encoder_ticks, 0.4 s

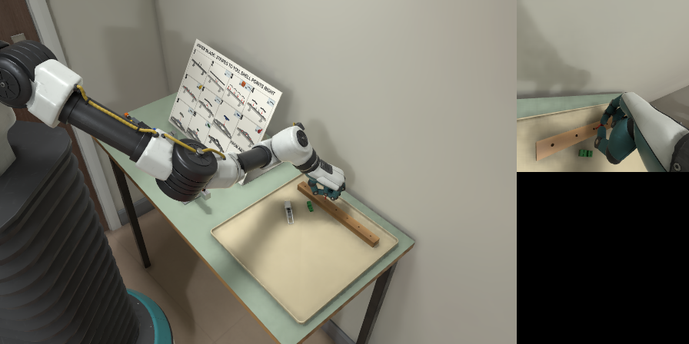R joints -11 57 64 22 -54 83, 265 -753 49, 0 -2 -100, 10 -99 2, 0, tips 18 35 106, 19 54 108, 6 44 65, -10 40 59, -20 38 54. Torso joints 451. Base. Camera -586 -714 916, 72 13 -68, 17 -98 0
1920,2700,2779,2300,1438,2987,0,18,35,106,19,54,108,6,44,65,-10,40,59,-20,38,54,451,0,0,2048

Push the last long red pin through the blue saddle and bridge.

1710,2785,3042,2116,1330,3149,0,19,41,104,20,47,104,6,44,66,-10,40,58,-20,38,54,451,0,0,2048
